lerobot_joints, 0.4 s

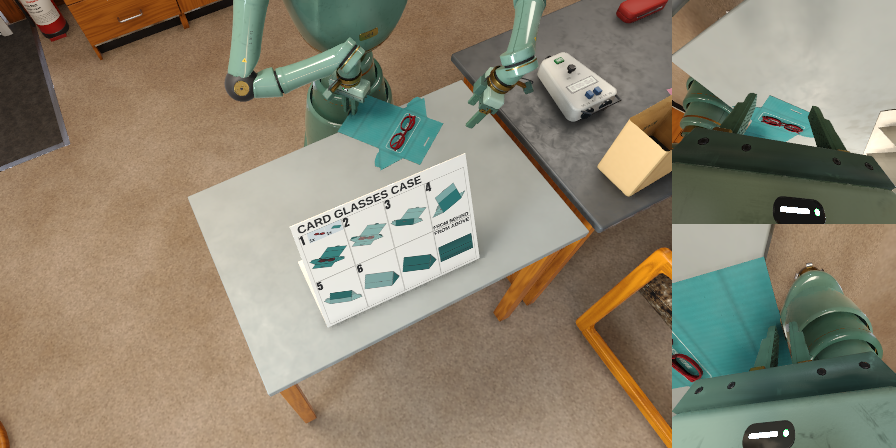R joints 29 34 -72 127 74 -124 -3, 247 -113 15, 0 0 -100, -82 -57 0, 16. L joints 62 33 -66 83 115 -103 -53, 481 144 88, -21 -31 -93, 79 -61 2, 73. Torso joints 324. Base. Camera 1178 -553 1201, -45 17 -88, 45 89 -6
{"right_j1.pos": 28.7, "right_j2.pos": 33.8, "right_j3.pos": -72.1, "right_j4.pos": 127.4, "right_j5.pos": 74.0, "right_j6.pos": -123.9, "right_j7.pos": -2.9, "right_grip.pos": 15, "left_j1.pos": 62.1, "left_j2.pos": 32.9, "left_j3.pos": -66.1, "left_j4.pos": 82.7, "left_j5.pos": 114.7, "left_j6.pos": -103.2, "left_j7.pos": -53.1, "left_grip.pos": 66, "t1.pos": 323.8, "forward.pos": 0.0, "left.pos": 0.0, "turn_left.pos": 0.0}

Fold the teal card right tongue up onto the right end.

{"right_j1.pos": 30.5, "right_j2.pos": 34.0, "right_j3.pos": -71.6, "right_j4.pos": 130.1, "right_j5.pos": 78.2, "right_j6.pos": -126.8, "right_j7.pos": 0.8, "right_grip.pos": 9, "left_j1.pos": 55.8, "left_j2.pos": 39.2, "left_j3.pos": -64.7, "left_j4.pos": 97.8, "left_j5.pos": 103.6, "left_j6.pos": -92.7, "left_j7.pos": -43.4, "left_grip.pos": 100, "t1.pos": 323.8, "forward.pos": 0.0, "left.pos": 0.0, "turn_left.pos": 0.0}
